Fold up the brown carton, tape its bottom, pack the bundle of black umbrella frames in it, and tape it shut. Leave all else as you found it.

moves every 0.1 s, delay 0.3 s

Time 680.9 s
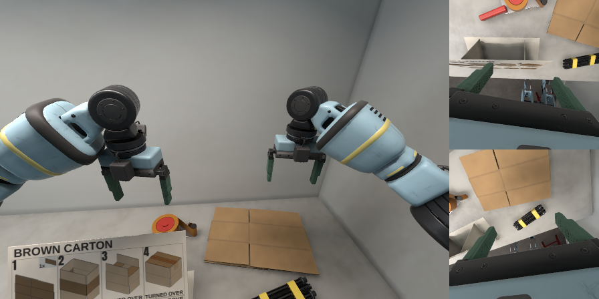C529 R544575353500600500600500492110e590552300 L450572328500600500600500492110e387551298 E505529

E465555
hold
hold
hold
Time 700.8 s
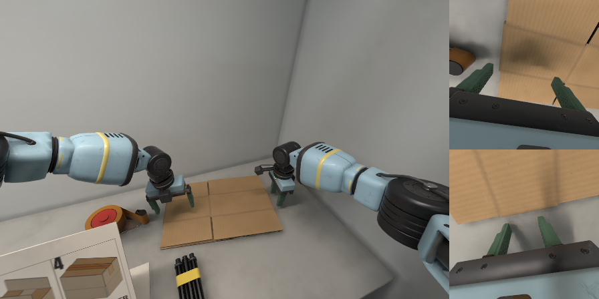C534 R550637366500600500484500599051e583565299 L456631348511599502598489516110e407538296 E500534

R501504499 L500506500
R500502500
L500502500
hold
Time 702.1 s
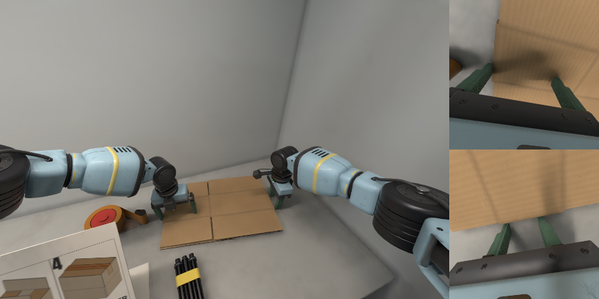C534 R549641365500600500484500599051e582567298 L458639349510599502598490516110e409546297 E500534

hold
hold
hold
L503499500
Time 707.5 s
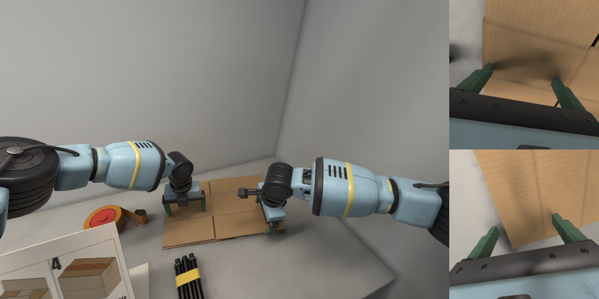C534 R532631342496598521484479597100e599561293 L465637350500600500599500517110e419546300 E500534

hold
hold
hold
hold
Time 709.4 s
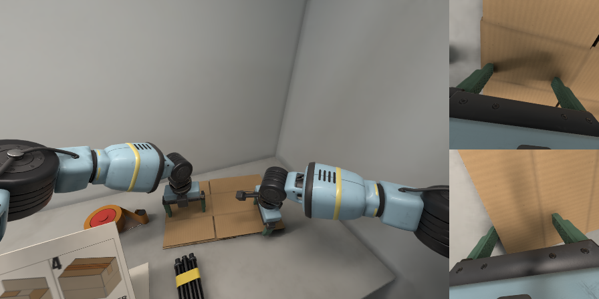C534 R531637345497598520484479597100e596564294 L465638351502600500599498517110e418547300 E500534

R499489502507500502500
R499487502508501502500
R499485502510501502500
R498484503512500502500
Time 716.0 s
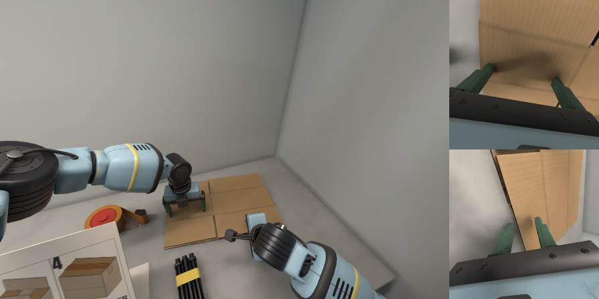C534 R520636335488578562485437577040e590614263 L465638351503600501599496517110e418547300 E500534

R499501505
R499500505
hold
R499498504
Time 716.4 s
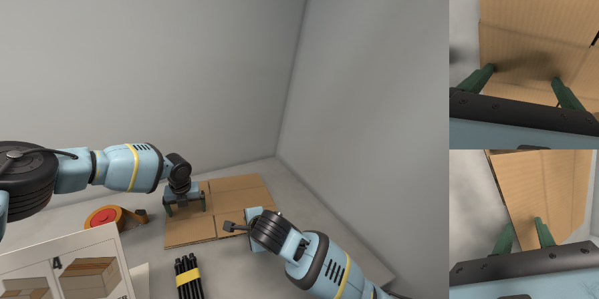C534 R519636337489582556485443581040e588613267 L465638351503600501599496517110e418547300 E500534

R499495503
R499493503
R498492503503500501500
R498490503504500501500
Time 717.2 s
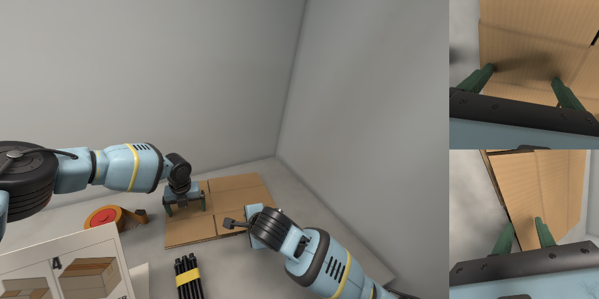C534 R519633338489581558485441579040e588612267 L465638351503600501598496518110e418547300 E500534

R498495502505500502500
R498491503509500502500
R497490503511499503500
R497490504511499503500
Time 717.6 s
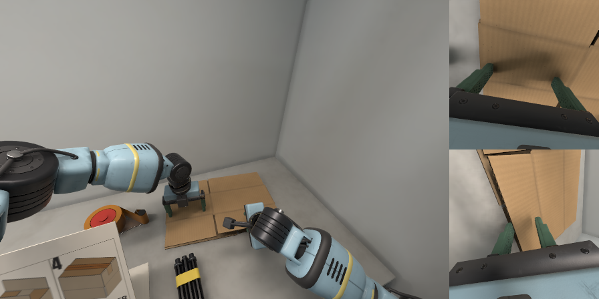C534 R519632338489579560485439578040e588612267 L465638351503600502598496518110e418547300 E500534

R496491506511500503500
R496492508510500503500
R498494510508500502500
R501495512505500502495
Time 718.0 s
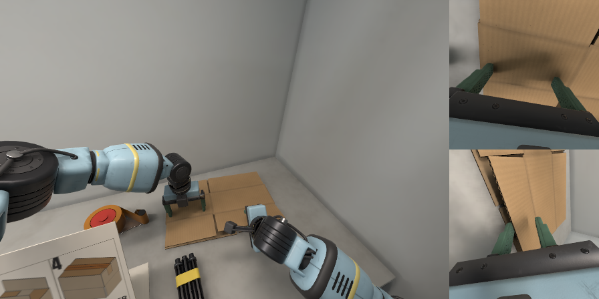C534 R519629339487570570486429569041e590613264 L465638351503600502598496518110e418547300 E500534

R506498516
R512501518501500501488 L500506496
R517503516500500500500
R518504514499500500490
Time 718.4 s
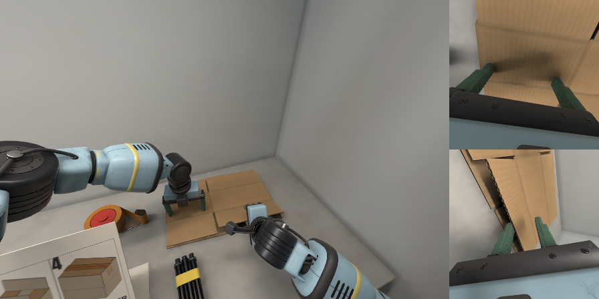C534 R519627343486563577488422561040e591613263 L465638352503600502598496518110e418547300 E500534

R515507509
R513508505498500500500
R508505502
hold
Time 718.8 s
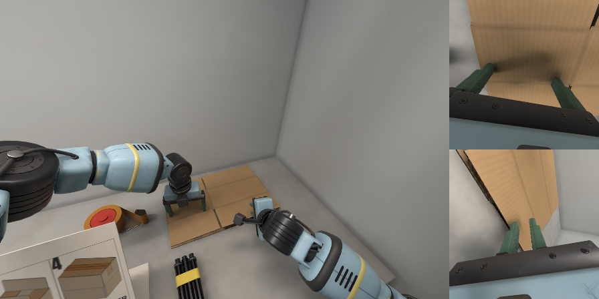C534 R525629349485563576488422562018e595611264 L465638351503600502598496517110e418547300 E500534

hold
hold
R500499501499498499504 L498505501501501500500
R501498502497496499509 L497505505503501501500
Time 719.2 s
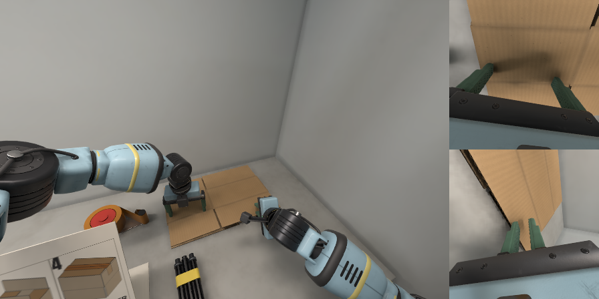C534 R529631351485564575488423563018e597610263 L465638351503600502598496517110e418547300 E500534

R501497503496496499500 L495505508504501501500
R501498504496496499504 L494505510504500501500
R501498504496495499500 L494506510505500501500
R501498503496495499504 L494506510505500501500
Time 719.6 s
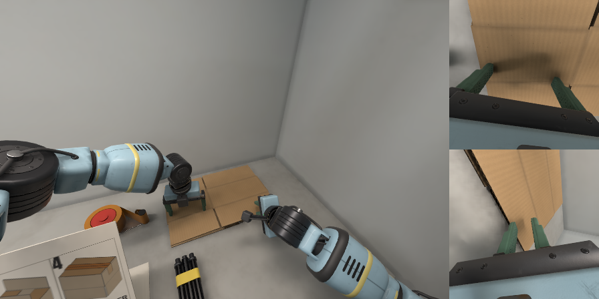C534 R529630351483566573485425565027e598609265 L465638353503600504599497516110e418547300 E500534

R501497503497495499500 L494506509505500501500
R501498503497496499505 L494506510505500501500
R502498504496496499500 L494506510505500501500
R502497504496496499500 L494506510505499501500
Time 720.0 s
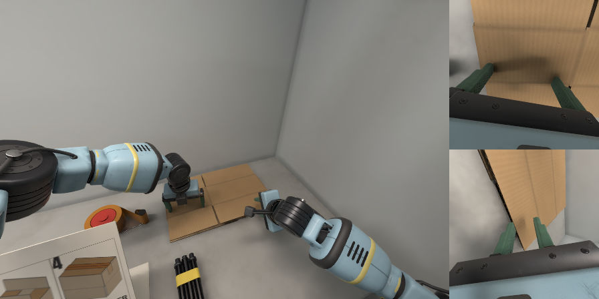C534 R530629353479571568479429567035e600606268 L463638357502599511599496516110e417547300 E500534

R501498502498497499500 L496506507
R500500501
hold
hold
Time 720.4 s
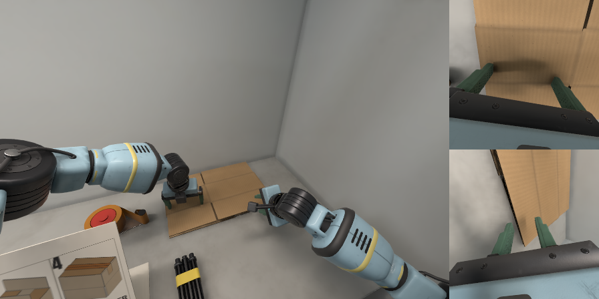C534 R530628354476574563474433569040e601603270 L462638360501598517599496516110e417546300 E500534

hold
hold
R500502502
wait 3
R498509504
R497516508
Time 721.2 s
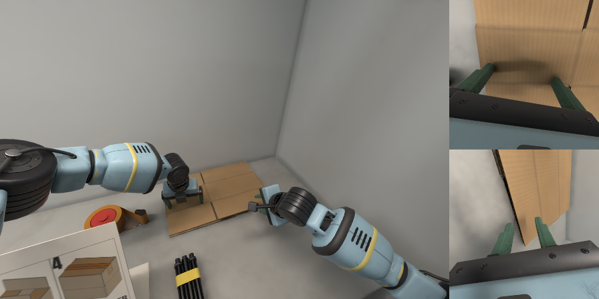C534 R530628354476574563473433569040e601602270 L462638360501598518599497516110e417546300 E500534

R496516510
R496513510
R496509510
R497505509
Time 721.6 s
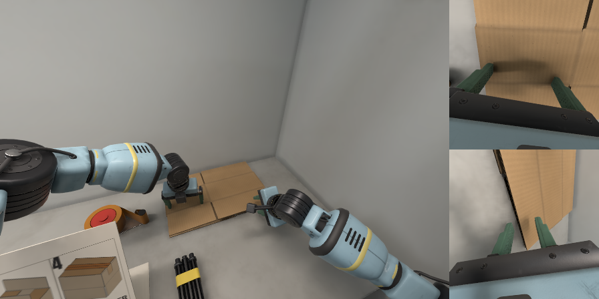C534 R530632356476574563473433569040e600603270 L462638360501598518599497516110e417546300 E500534

R497502509
R497501510
R497500510
R497500509
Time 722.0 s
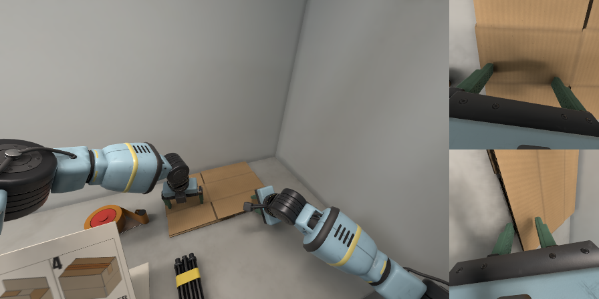C534 R528635360476574563473433569040e596604272 L462638360501598518599497516110e417546300 E500534

R496501508
R496502508
R496502507
R496502506
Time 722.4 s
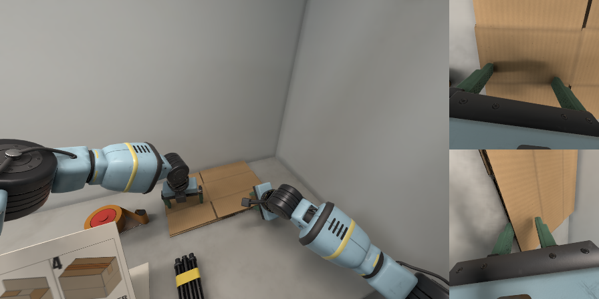C534 R527635363477574563473433569041e594603274 L462638361500598518598496517110e417546300 E500534

hold
hold
R497500503501498502500
R496498504502497502500
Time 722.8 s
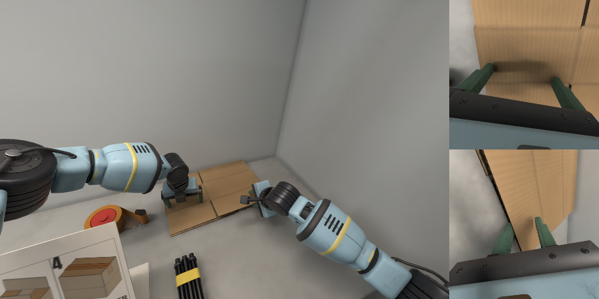C534 R527635365477575562473433570041e592602276 L461638361500598518598496517110e417546300 E500534

R496495505505498502500
R496493505507499503500
R496492506508499504500
R498493506507499504500
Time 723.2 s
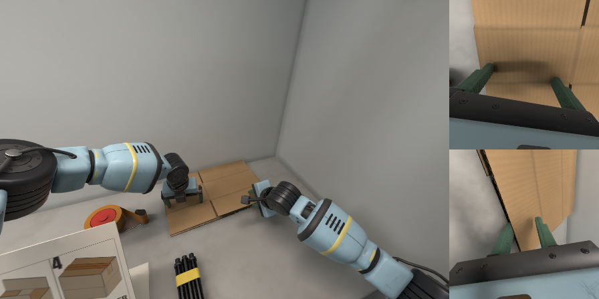C534 R526635366475574563472432568041e593602276 L461638361500598518598497517110e417546300 E500534

R498494506507500503500
R498495506507500503500
R498495506507500503500
R498497506506500502500
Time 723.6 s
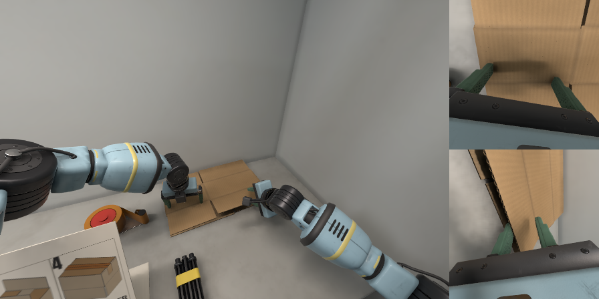C534 R526632366471567568474426562041e594604274 L462638361500598518598497517110e417546300 E500534

R498498505
R498498504502500501500
R499498503
hold
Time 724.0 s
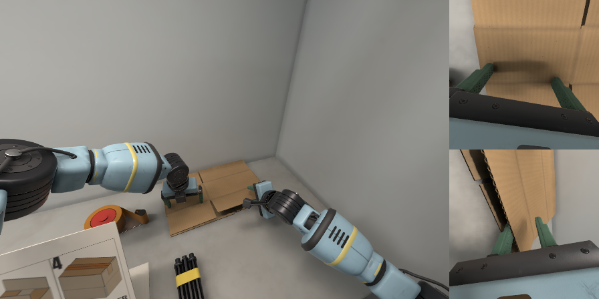C534 R525631368469560574476420555041e595605272 L462638361500598518598497517110e417546300 E500534

R499498503
R498498506501500501500
R496497509502500501500
R495497511
R495498515502500501492
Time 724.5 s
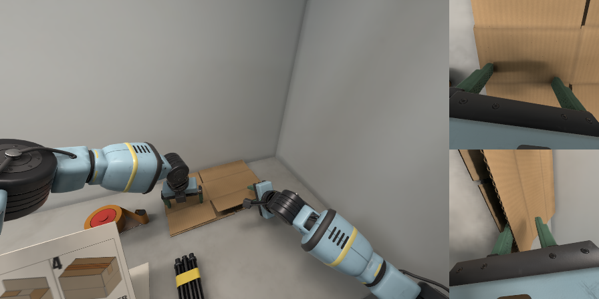C534 R525631368469559574477419555041e595606271 L462638361500598518598497517110e417546300 E500534

R494501517 L500507499
R494503516501500501490
R496502511
R497501508501500500491
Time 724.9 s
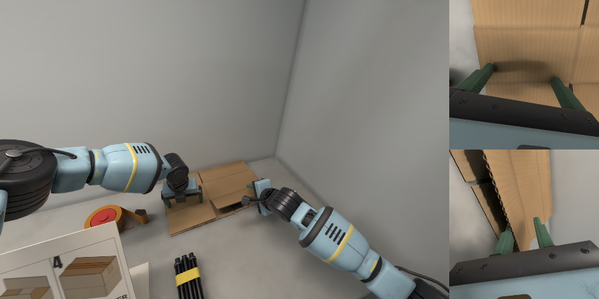C534 R524630371469558575478419554034e593605273 L461638361500598519599497517110e417547300 E500534

R498503505
R499504504501500500491
R499505503
R499504504501500500490
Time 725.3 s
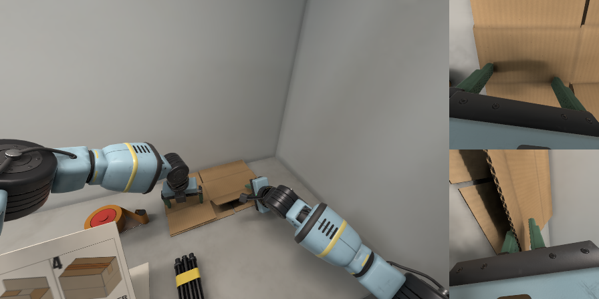C534 R523631374468558575478418553018e590605275 L462638361500598518599497517110e417547300 E500534

R499505504
R498503505
hold
hold
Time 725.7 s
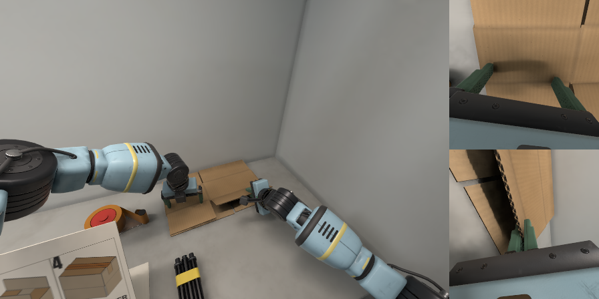C534 R523633373468557575477418553003e591605274 L461638361500598519599497517110e417547300 E500534

hold
R499502503 L499495499
R499501500 L498484497499501500494
R500501499499500500500 L498473495498501500500
R501501498 L498469490497500500490
R502501495495500498500 L497467487496500500500
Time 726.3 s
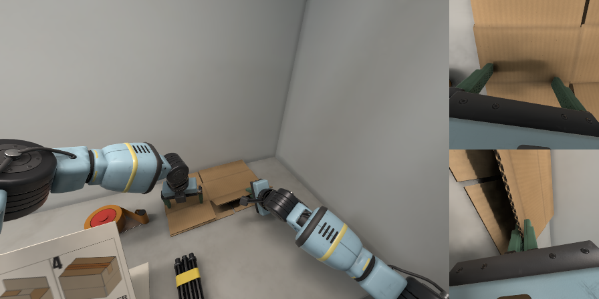C534 R523633373468557576478418552003e591606273 L461637360500598518599497516110e417546300 E500534

R503500491491500496500 L496466484495500500491
R504499490488500494500 L495465483494500500500
R504499489485499494500 L495465482494500500490e490478492
R504499489483499493500 L495465483494500501500
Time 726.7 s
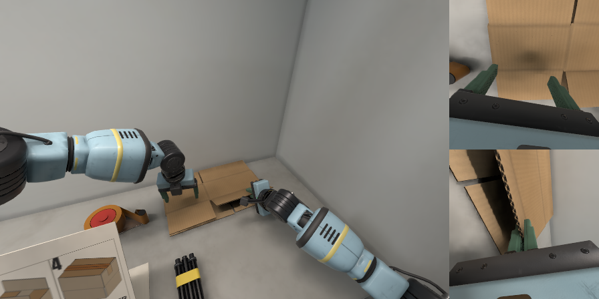C534 R523632372469558575478419554003e591606273 L460624356500599514599497516094e412538297 E500534

R504499489483500493500 L495465484494500501492
R504500489483500493500 L496467483495500500500
R504499490484500492500e495491511 L497465484497500500493e491480490
R503499492484500492500 L497465484497500500500
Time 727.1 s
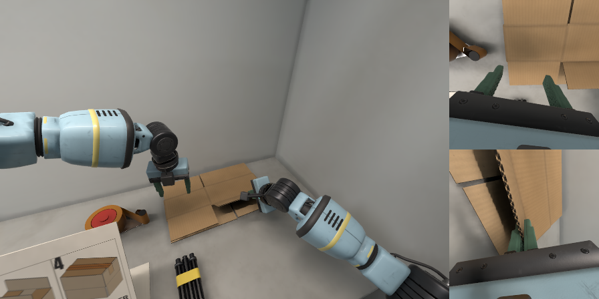C534 R525632368473573562472432568003e592601278 L458609349500600506599499516075e407529294 E500534

R503500493483500492500 L498465484498499500493
R503499495484500492500 L498463485
R502500495484500493500 L497464485500500500493e493480487
R501500497485500493500 L497464485
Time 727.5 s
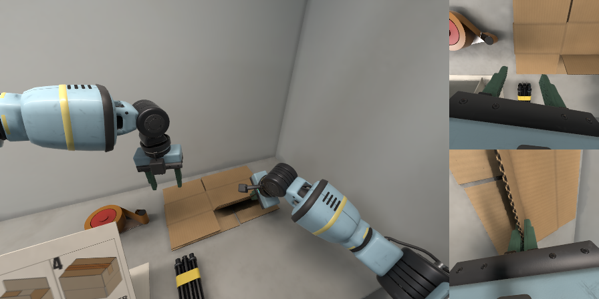C534 R526630363481588544467452581003e589595283 L457593341500600501599500516060e402521289 E500534

R500500498486500493500 L498465485499500500493
R500500499487500494500 L497465485
R500500500489500495500 L497467486
R500500500494500497500 L499480491e498489491
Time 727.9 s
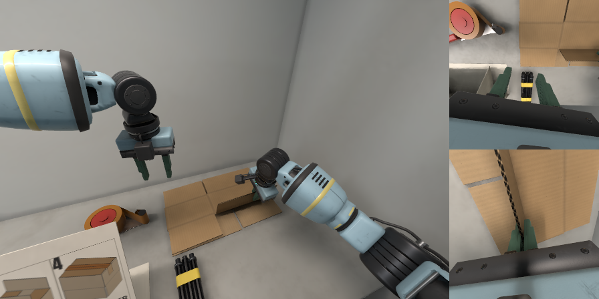C534 R527630362490597523463475589003e581589290 L456577334500600501599500517046e398512283 E500534

hold
R501502499499499499500
L500500500
hold
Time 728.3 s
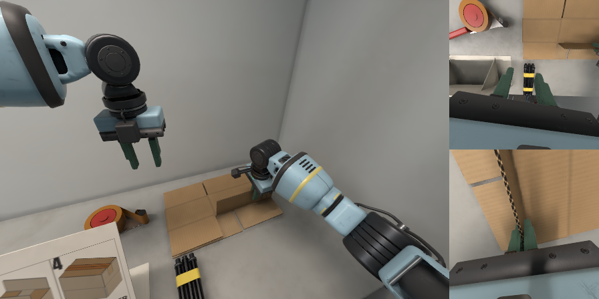C534 R527629361496599509462490592003e574584294 L455563329500600500599500517039e396507278 E500534

R500500499
R501494498
R501486496499500499500
R502478494500500500500
